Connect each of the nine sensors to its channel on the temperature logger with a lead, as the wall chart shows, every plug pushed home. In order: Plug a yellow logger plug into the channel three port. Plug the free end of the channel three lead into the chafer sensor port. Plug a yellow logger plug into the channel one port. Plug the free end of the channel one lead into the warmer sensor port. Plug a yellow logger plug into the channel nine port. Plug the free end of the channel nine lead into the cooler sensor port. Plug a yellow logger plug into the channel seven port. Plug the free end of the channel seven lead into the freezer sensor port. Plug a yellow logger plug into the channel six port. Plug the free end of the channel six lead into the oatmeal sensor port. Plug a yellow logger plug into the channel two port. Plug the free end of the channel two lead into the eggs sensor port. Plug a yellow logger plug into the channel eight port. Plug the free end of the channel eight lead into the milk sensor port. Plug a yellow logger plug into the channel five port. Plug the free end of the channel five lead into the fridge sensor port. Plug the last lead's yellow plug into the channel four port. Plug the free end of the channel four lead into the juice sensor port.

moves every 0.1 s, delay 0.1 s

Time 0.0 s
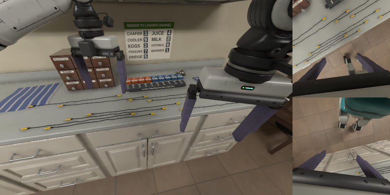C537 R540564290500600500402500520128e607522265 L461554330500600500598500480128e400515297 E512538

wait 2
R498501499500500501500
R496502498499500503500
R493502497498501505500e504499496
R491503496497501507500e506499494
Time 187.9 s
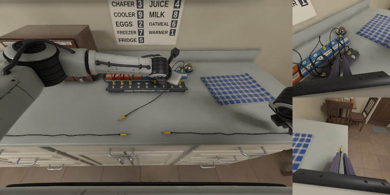C550 R645602291570571500500501400017e635536229 L534598362540571559583501444009e437533302 E500550

hold
L500506500
L500510500
L500513500
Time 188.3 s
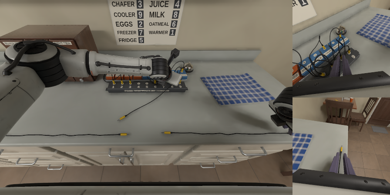C550 R645602291570571500500501400017e635536229 L534598362540570559582501443009e437534302 E500550

L500514499
L500514499
hold
hold
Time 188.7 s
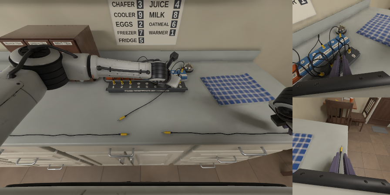C550 R645602291570571500500501400017e636536229 L534600362540569560582501443009e437536302 E500550

hold
hold
L500506499498500501514
L500502500498500501508
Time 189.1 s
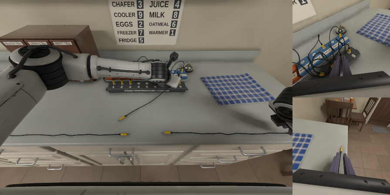C550 R645602291570571500500501400017e635536229 L534600362540569560582501443009e437536302 E500550

hold
L499501499
L496496495
L493489490e491489500
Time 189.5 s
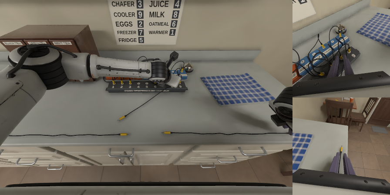C550 R645602291570571500500500400017e635536229 L533599360540570559582500443017e436535301 E500550

L489480484e485483499
L486474480e481482498
L481472473e475480496
L477472469498501502500e473476494
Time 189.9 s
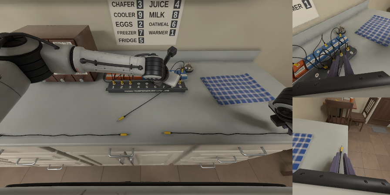C550 R645602291570571500500500400017e635536229 L526588350540571559582500443017e427527301 E500550

L477481474493501506500
L479492481489502511500
L481498485487503513500
L482500486486503513500
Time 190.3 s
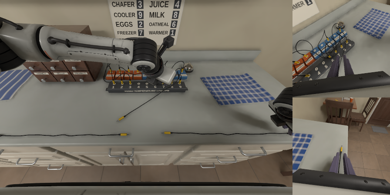C550 R645602291570571500500500400017e635536229 L517584342531582547581504441017e423519299 E500550

L482501486486504513500
L481503487487504513500
L481504487487503513500
L481504487487503513500
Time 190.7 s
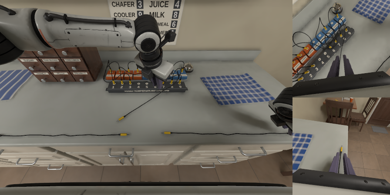C550 R645602291570571500500500400017e635536229 L508585336514596526576506435017e426516298 E500550

L481505487487503513500
L481505487487503513500
L481506487487503513500
L481506488487503513500
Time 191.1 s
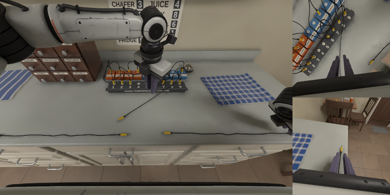C550 R645602291570571500500500400017e635536229 L501587331498600508571507430017e432516299 E500550

L481505489487503513500e518501501
L481505488487503513500
L481506488488503513500
L481507488488503513500
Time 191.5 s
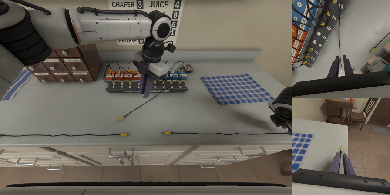C550 R645602291570571500500500400017e635536229 L491590325476596487566506425017e440518300 E500550

L481508488487503513500
L482508489487503513500e523507499
L482510489487503513500e525503497
L483510490488503513500e527506497
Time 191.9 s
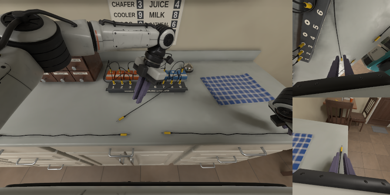C550 R645602291570571500500500400017e635536229 L483594320457585470562503421017e449521300 E500550

L484513490488503513500e525516497
L487516491488503512500e526523496
L491516494491502509500e525520496
L496513497495502506500e519513495
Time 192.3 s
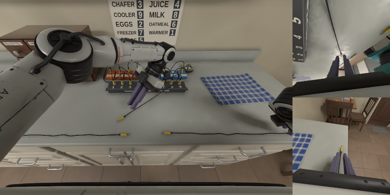C550 R645602291570571500500500400017e635536229 L478600317444572459559500419017e460529298 E500550

L498507499498501503500e512506497
L499503500
hold
hold
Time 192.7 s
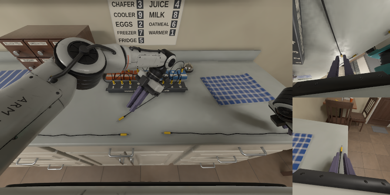C550 R645602291570571500500500400017e635536229 L478602316442571459558500419017e463531297 E500550

hold
L494503496
L488506491500499500500
L483508488
L482509487499498500500
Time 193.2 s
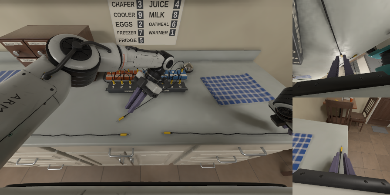C550 R645602291570571500500500400017e635536229 L475603314443571459559500419017e456529299 E500550

L484511489
L488512492500499500500
L493512495
L496509497
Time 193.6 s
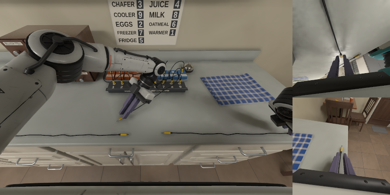C550 R645602291570571500500500400017e635536229 L468609309443571458560500420017e450529300 E500550

L499506499
hold
hold
L499503500500500500483
